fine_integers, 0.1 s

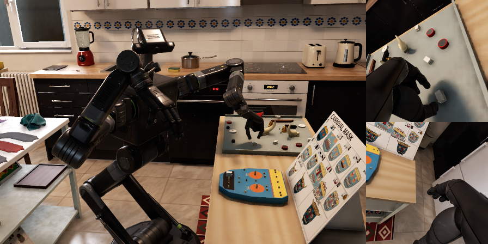R 380 -350 291, 0 0 -100, 100 0 0, 96, tips 15 -12 123, 21 106 124, 4 106 125, -13 107 122, -28 104 102. L 418 280 52, 0 0 -100, -71 -70 0, 15, tips 15 -26 124, 15 -69 126, 7 -43 74, -10 -40 66, -21 -39 60. Base. Camera 953 -1075 651, -54 77 -34, 83 56 -3
37985,-35040,29098,22218,22172,65,9600,1494,-1196,12309,2111,10564,12424,395,10618,12530,-1255,10668,12163,-2816,10435,10223,41808,27996,5150,28951,-12173,-72,1540,1525,-2561,12433,1536,-6858,12554,652,-4344,7444,-969,-3982,6619,-2108,-3865,5978,0,0,0

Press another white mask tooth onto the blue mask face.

38019,-35069,29030,22226,22171,46,9600,1493,-1193,12310,2113,10562,12425,394,10616,12531,-1256,10666,12164,-2816,10434,10224,42257,27478,3364,28991,-12167,79,1528,1511,-2573,12433,1524,-6831,12548,639,-4329,7377,-973,-3981,6608,-2083,-3857,5984,-2,-2,-3
